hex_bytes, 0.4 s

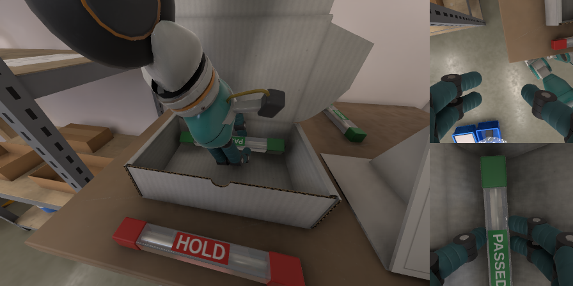R 49 166 215, 47 78 43, -16 55 -82, 18, tips 0 -21 145, 12 14 146, -12 14 146. L -242 -29 108, 0 100 0, 91 0 -42, 39, tips 0 29 146, 12 -27 147, -12 -27 147. Base. Head -10 37. Camera 203, 0 61 79, 100 0 0

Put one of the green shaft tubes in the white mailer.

8117F57E1800800800D398006E28698008E68508008E985A800800800800800800AF5800800800800800800800800800800800800800800
